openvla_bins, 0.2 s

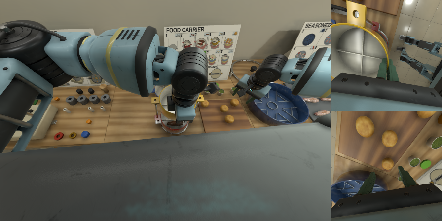R 390 -69 571, 14 35 92, -72 -61 34, 63. L 50 24 406, 1 49 87, 5 87 -49, 4. Base. Head -6 60. Camera 553, 0 -50 -87

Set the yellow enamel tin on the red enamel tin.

128 128 128 128 128 128 147 128 129 130 128 128 128 1 128 128 128 128 128
